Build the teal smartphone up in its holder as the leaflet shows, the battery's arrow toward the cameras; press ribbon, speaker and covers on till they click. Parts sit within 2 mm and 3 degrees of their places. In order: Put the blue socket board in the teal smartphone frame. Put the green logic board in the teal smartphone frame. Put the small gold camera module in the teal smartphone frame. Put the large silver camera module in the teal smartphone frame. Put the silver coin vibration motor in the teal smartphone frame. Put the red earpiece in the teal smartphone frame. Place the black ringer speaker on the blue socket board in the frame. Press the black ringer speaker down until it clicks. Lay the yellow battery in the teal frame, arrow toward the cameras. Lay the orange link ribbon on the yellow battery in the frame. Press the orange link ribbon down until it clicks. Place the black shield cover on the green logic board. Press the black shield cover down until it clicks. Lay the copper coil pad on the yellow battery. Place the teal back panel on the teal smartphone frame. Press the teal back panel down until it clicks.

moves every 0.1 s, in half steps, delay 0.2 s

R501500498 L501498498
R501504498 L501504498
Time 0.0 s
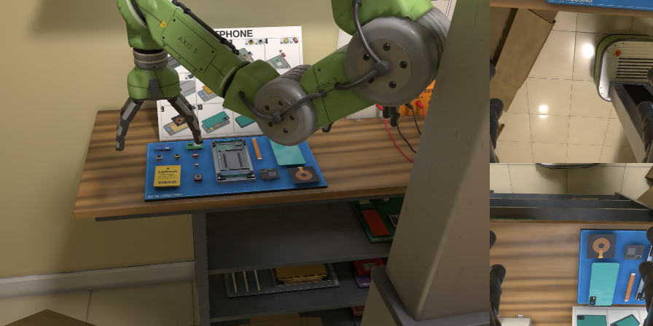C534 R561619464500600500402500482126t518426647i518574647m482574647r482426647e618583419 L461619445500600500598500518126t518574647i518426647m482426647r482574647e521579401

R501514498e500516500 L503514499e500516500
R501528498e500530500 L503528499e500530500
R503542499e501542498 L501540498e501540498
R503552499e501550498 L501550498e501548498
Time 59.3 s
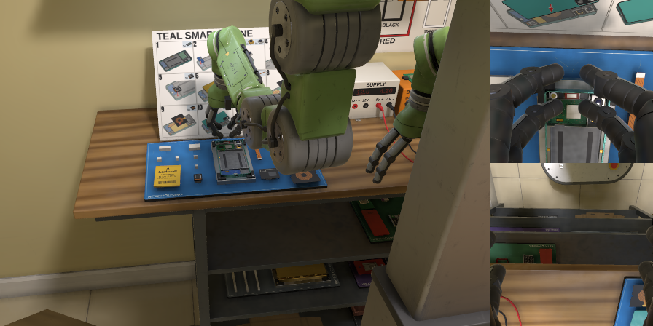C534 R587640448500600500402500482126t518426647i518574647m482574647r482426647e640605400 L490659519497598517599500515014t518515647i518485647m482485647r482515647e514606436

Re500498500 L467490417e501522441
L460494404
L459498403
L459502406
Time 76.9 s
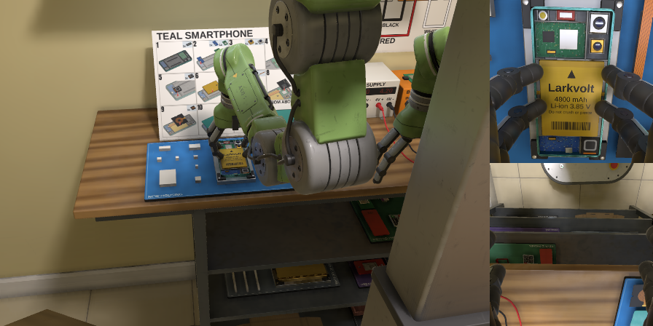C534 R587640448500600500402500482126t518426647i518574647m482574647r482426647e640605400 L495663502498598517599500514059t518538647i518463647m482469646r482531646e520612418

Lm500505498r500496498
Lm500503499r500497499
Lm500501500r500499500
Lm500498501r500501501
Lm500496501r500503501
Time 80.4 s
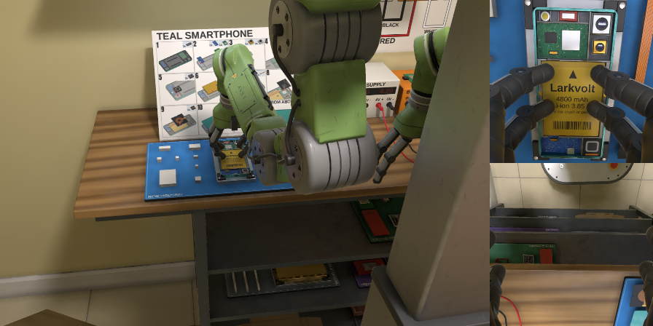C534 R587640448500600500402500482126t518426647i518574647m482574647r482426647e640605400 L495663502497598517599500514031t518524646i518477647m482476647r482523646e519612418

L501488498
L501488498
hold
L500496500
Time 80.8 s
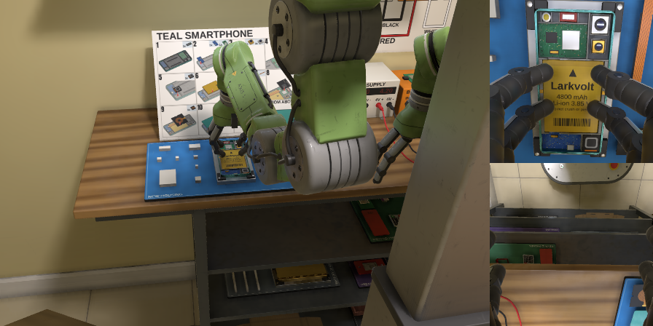C534 R587640448500600500402500482126t518426647i518574647m482574647r482426647e640605400 L495661502497598517599500514032t518524646i518476647m482476647r482524646e519611418

hold
L501498498
hold
hold
L501494498t500498500i500503500m500503500r500498500
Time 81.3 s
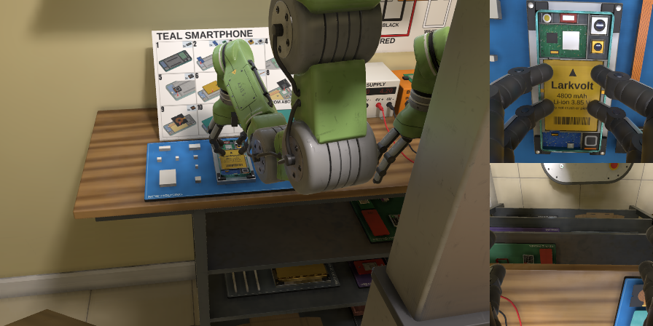C534 R587640448500600500402500482126t518426647i518574647m482574647r482426647e640605400 L495660502497598517599500514032t518524646i518476647m482476647r482524646e519611418

L502486501t500492500i500509500m500508500r500492500
L514482512t500489500i500512500m500512500r500489500
L530482528t500497499i500505498m500506498r500495498
L554490554t500486495i500522491m500522491r500479491e504494546
L571500573t500497500i500503500m500503500r500497500
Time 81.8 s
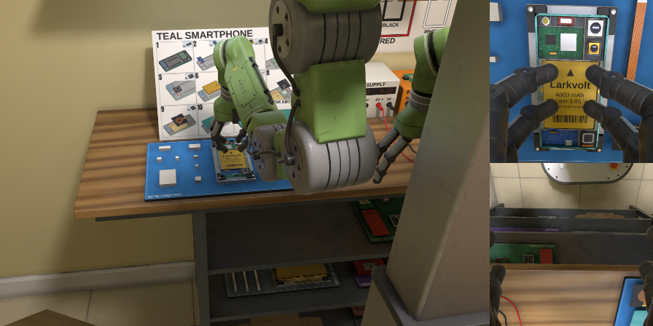C534 R587640448500600500402500482126t518426647i518574647m482574647r482426647e640605400 L497658504498598517599500514015t518516646i518484647m482484647r482516647e519609421

L561512562t500490497i500514495m500513495r500487496
L539516541t500505503i500493504m500494504r500506504
L519512515t500497499i500505498m500506498r500495498
L506502501t500487494i500518490m500520490r500481490
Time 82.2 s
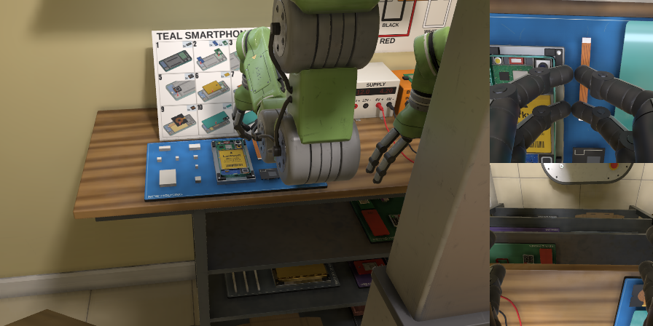C534 R587640449500600500402500482126t518426647i518574647m482574647r482426647e640605400 L509659517497599517599500514000t518509644i518495643m482494643r482507644e522608432

Lt500501501i500495502m500496502r500504502
Lm500493503
Lt500504502
Lr500503501
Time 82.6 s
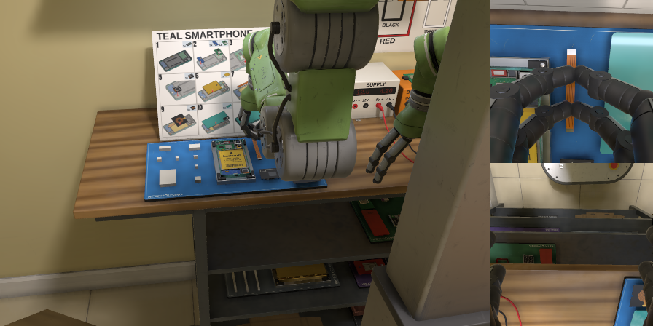C534 R587640448500600500402500482126t518426647i518574647m482574647r482426647e640605400 L511660518497598517599500514001t518510646i518492645m482492646r482509645e522608432

L498502499
L499510497
L499520497
L499524497
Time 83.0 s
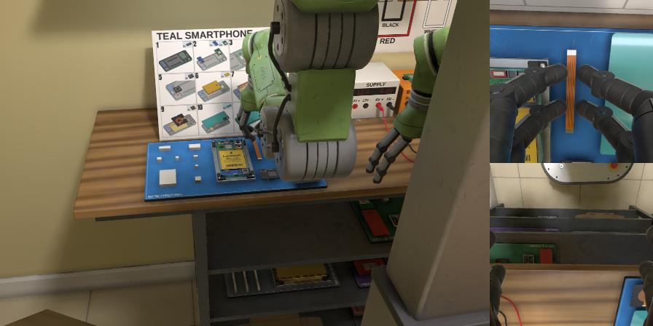C534 R587640449500600500402500482126t518426647i518574647m482574647r482426647e640605400 L511660518497598517599500514007t518512646i518489646m482488647r482512646e522609432

L499522497
L501516498
L501508498
L501502498
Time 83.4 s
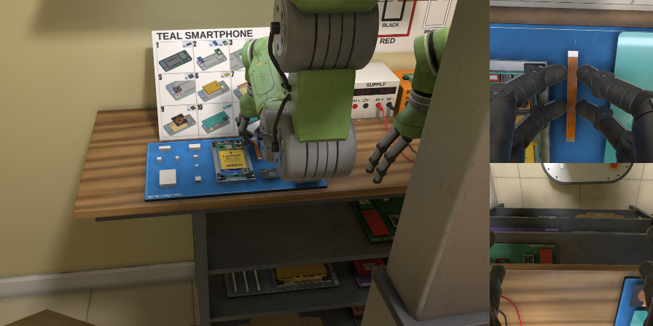C534 R587640448500600500402500482126t518426647i518574647m482574647r482426647e640605400 L510665518497598517599500514007t518512646i518488646m482488647r482512646e522610431

hold
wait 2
Lt500496500i500504500m500505500r500495500
hold
Lt500495500i500504500m500505500r500495500
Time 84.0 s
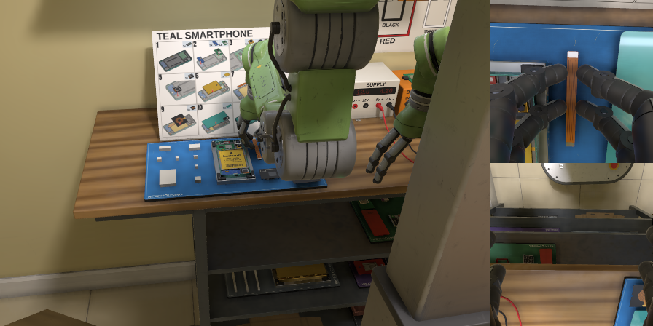C534 R587640448500600500402500482126t518426647i518574647m482574647r482426647e640605400 L511666518497598517599500514007t518512646i518488646m482488647r482512646e522610431

Lt500496500i500505500m500505500r500495500
Lt500499500i500502500m500503499r500497499
Lt500495498i500508497m500509496r500491496
Lt500491495i500514493m500515492r500485493
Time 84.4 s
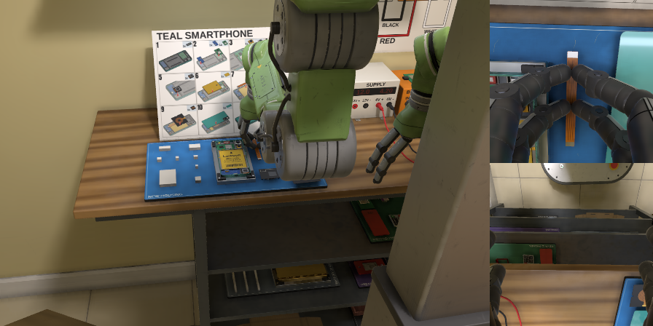C534 R587640448500600500402500482126t518426647i518574647m482574647r482426647e640605400 L511666518497598517599500514000t518507647i518493647m482494647r482507647e522610431

L499496497t500488494i500517491m500518491r500482491
L499492497i500516492
L501486498
L501480498
L501476498
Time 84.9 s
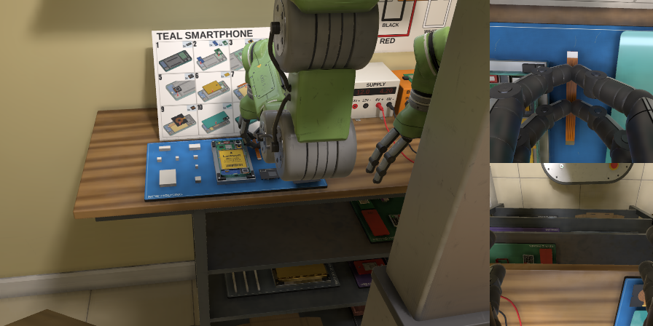C534 R587640448500600500402500482126t518426647i518574647m482574647r482426647e640605400 L510665518497598517599500514000t518505646i518494646m482494647r482507647e522610431

L500476500
L500480500
L500484500
hold
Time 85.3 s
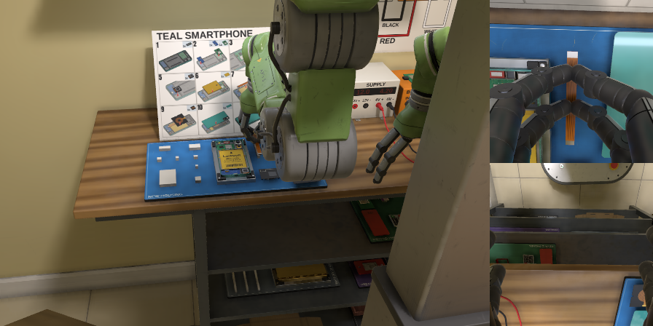C534 R587640448500600500402500482126t518426647i518574647m482574647r482426647e640605400 L511660518497598517599500514000t518505646i518494646m482494647r482507647e522608431

L499498497
hold
hold
L490496490
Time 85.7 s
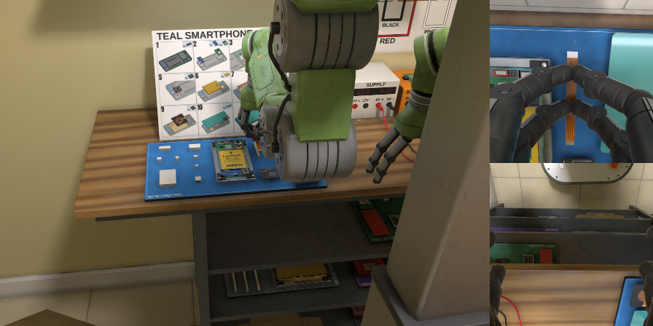C534 R587640448500600500402500482126t518426647i518574647m482574647r482426647e640605400 L510659518497598517599500514000t518505646i518494646m482494647r482507647e522608432

L474494476498500499500
L454494460
L437496448501500498500
L431502440499500497500
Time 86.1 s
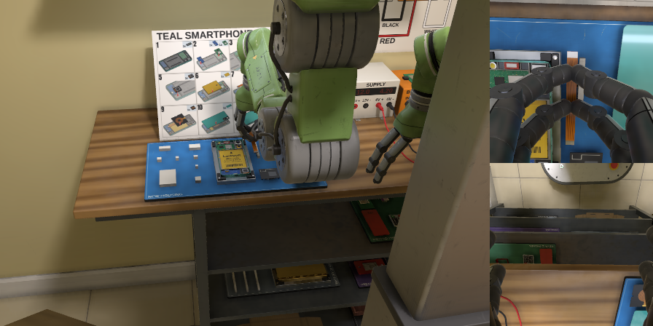C534 R587640448500600500402500482126t518426647i518574647m482574647r482426647e640605400 L503658512498599517599499514000t518505646i518494646m482494647r482507647e520608428

L434506442
L450510458
L471514474
L486510488
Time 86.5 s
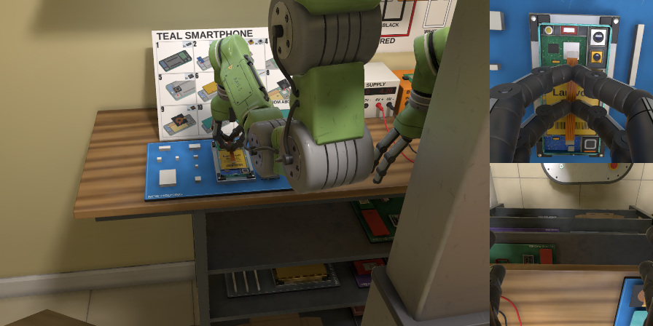C534 R587640448500600500402500482126t518426647i518574647m482574647r482426647e640605400 L491660502500599517599498514000t518505646i518494646m482494647r482507647e518610420

L496502495500500500500
L501498498
hold
hold
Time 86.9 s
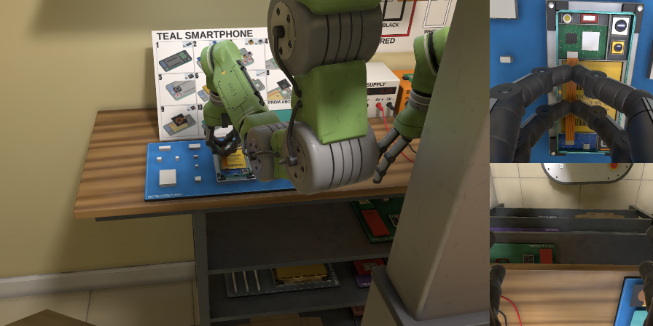C534 R587640448500600500402500482126t518426647i518574647m482574647r482426647e640605400 L490661501500599517599498514000t518505646i518494646m482494647r482507647e517611419

hold
L500504500
L502508501499500502500
L503508499
L501506498
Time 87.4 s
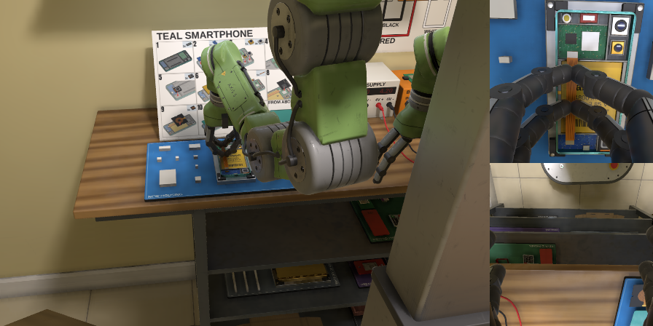C534 R587640448500600500402500482126t518426647i518574647m482574647r482426647e640605400 L490662501499599516599498514000t518505646i518494646m482494647r482507647e517611420

hold
hold
hold
Lt500491496i500514493m500516492r500484492
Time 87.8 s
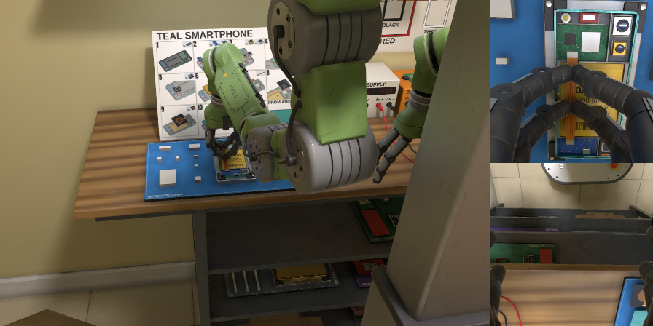C534 R587640448500600500402500482126t518426647i518574647m482574647r482426647e640605400 L490663501499599516599499514000t518506646i518494646m482494647r482507647e518611420

Lt500497498i500506497m500508496r500492496
Lt500503500i500498500m500499499r500501499
Lt500506501i500494501m500495500r500505500
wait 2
Re500498500 L501496498t500501500r500501500e499506502
L501494498
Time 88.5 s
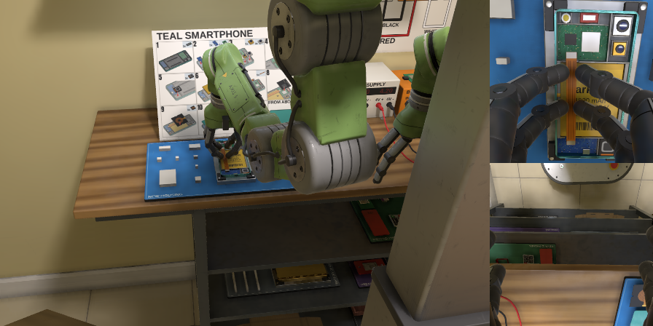C534 R587640448500600500402500482126t518426647i518574647m482574647r482426647e640605400 L490663501499599516599499514006t518511647i518489647m482489647r482511647e518611420

L501492498
L501492498
hold
hold
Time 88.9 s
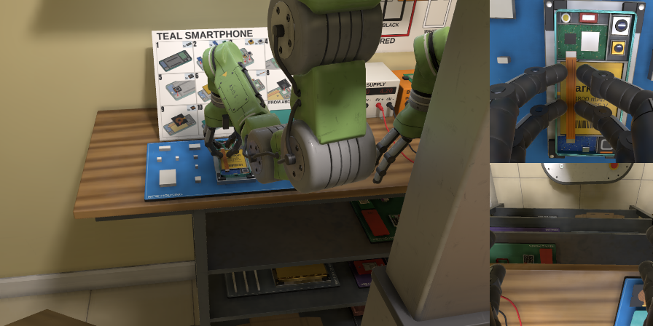C534 R587640448500600500402500482126t518426647i518574647m482574647r482426647e640605400 L490662501499599516599499514007t518511647i518489647m482489647r482511646e517612420

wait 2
L499498497t500495500i500506500m500505500r500495500
L500498496501500503500
Lt500495500i500506500m500506500r500495500
L501502498502500501500t500499499i500503499m500502499r500498499
L501504498t500490495i500515492m500515492r500486493
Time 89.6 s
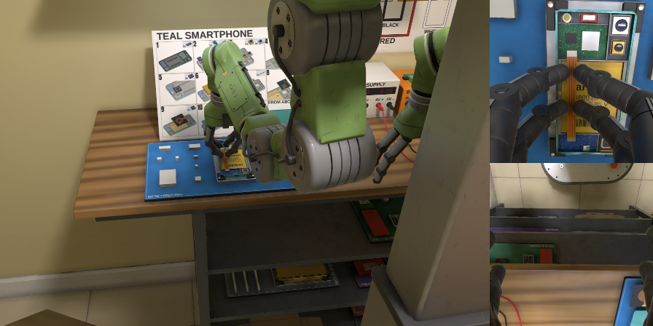C534 R587640448500600500402500482126t518426647i518574647m482574647r482426647e640605400 L490661501498599516599500514000t518507647i518493647m482493647r482507647e518612419

L501506498t500478487i500531480m500531480r500470481
L501510498t500468479i500543465m500543466r500458467
L501510498t500467477i500545462m500544463r500456463
L501506498t500468477
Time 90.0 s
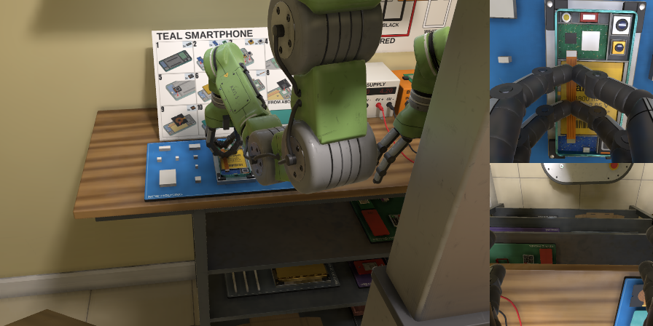C534 R587640448500600500402500482126t518426647i518574647m482574647r482426647e640605400 L490663501498599517599500514000t518505646i518495646m482495645r482505645e518612419

hold
Lr500457464
hold
hold
L501490498t500473481i500540468m500539469r500461469
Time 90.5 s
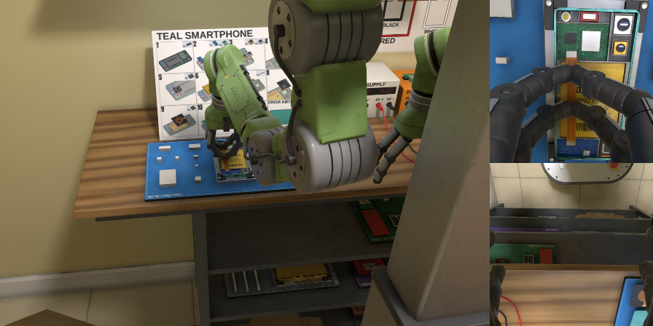C534 R587640448500600500402500482126t518426647i518574647m482574647r482426647e640605400 L490663501498599517599500514000t518504645i518495646m482496645r482505645e518612419

L502478497500502500500t500491493i500519487m500518488r500482488
L507472495500512500500t500514500i500490499m500489500r500510500
L518476492500524500500t500522502i500479501m500478502r500521502
L535480488500544500500i500478502m500479502r500520502
L547484483500562500500
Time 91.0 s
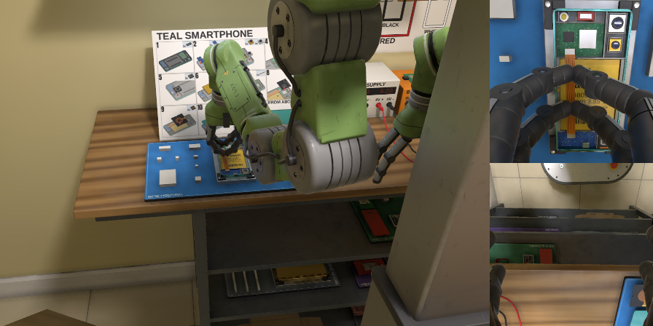C534 R587640448500600500402500482126t518426647i518574647m482574647r482426647e640605400 L492659500499599517600500505010t518515645i518489645m482489645r482512645e518611418

L551488479500570500500
L552494477500572500500
L552498477499574497500r500501500
L551500476499574497500e507510492
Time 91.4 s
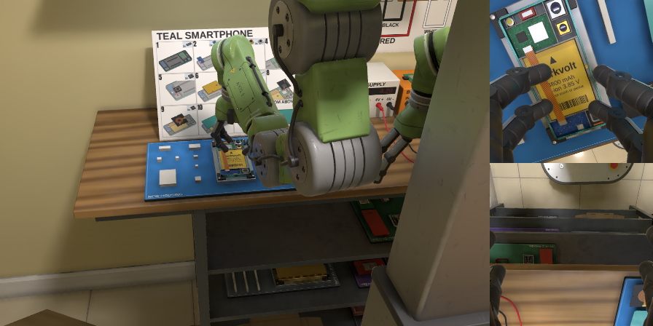C534 R587640448500600500402500482126t518426647i518574647m482574647r482426647e640605400 L503656496507599516590501456037t518526647i518474646m482474647r482526647e521611414

L552502474498574499500
L552504474498572499500
L549508475498572499500
L544512475500568500500
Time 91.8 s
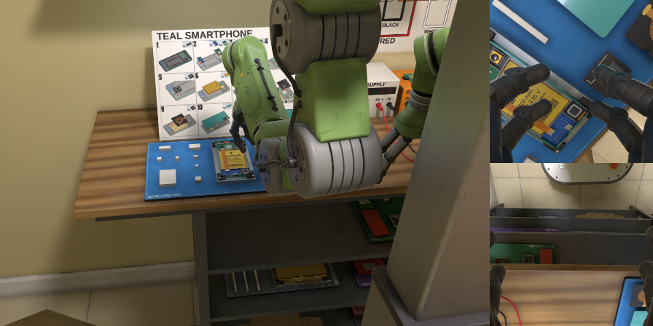C534 R587640448500600500402500482126t518426647i518574647m482574647r482426647e640605400 L514657491514599509553500415037t518526647i518473646m482474647r482526647e523613412

L534516480500552500500
L521518487498532499500
L510512494498516499500
L502504497
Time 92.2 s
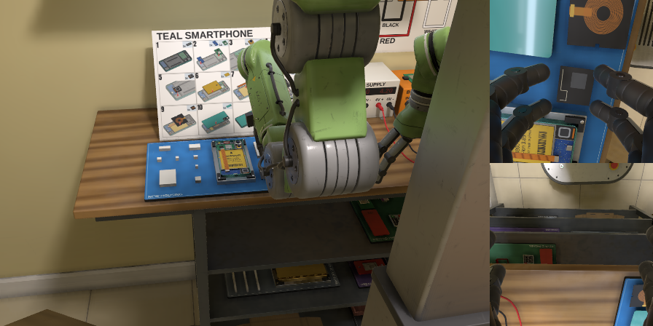C534 R587640448500600500402500482126t518426647i518574647m482574647r482426647e640605400 L521660487516599503518500402037t518526647i518473646m482474647r482526647e524614411

hold
hold
hold
L501510498
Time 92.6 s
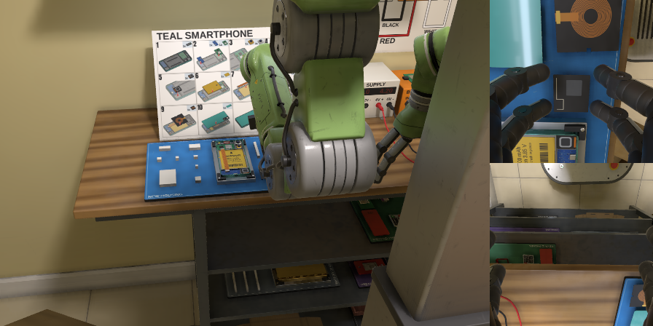C534 R587640448500600500402500482126t518426647i518574647m482574647r482426647e640605400 L522661486517599502514499401037t518526647i518473646m482474647r482526647e524614411

L501518498501500498500
L503520499
L501518498
L501514498
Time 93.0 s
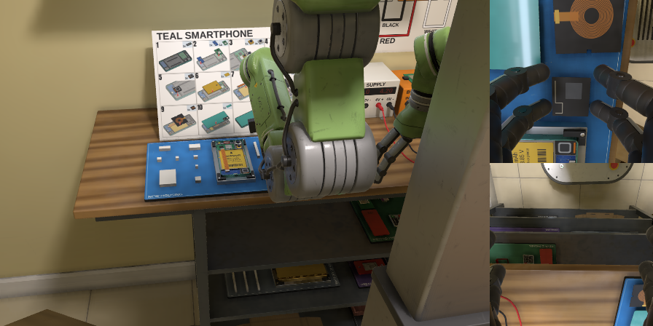C534 R587640448500600500402500482126t518426647i518574647m482574647r482426647e640605400 L522665486518598502514499401037t518526647i518473646m482474647r482526647e524616410

L501508498
hold
hold
hold
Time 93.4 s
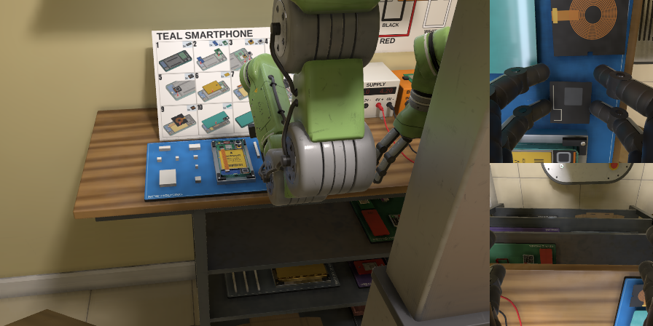C534 R587640448500600500402500482126t518426647i518574647m482574647r482426647e640605400 L522666486518598502514500401037t518526647i518473646m482474647r482526647e524617410

Lt500494499i500504500m500505500r500495500
hold
Lt500494500i500504500m500505500r500495500
Lt500496500i500504500m500505500r500495500
Li500504500m500505500r500495500
Lt500499500i500501500m500501500r500499500
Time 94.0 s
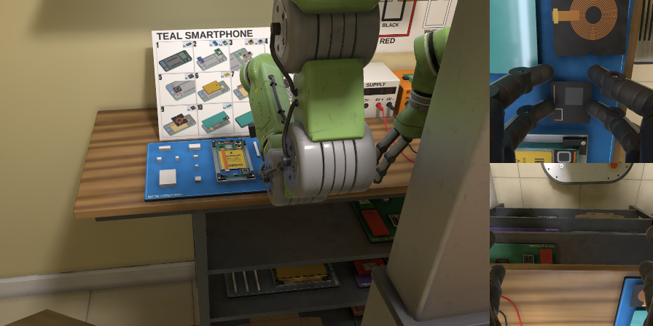C534 R587640448500600500402500482126t518426647i518574647m482574647r482426647e640605400 L522666486517598502514500401025t518519647i518478646m482478647r482522647e524617410

Lt500497499i500504499m500506498r500494498
Lt500493498i500508497m500511496r500489496
Lt500492497i500511496m500514495r500486495
hold
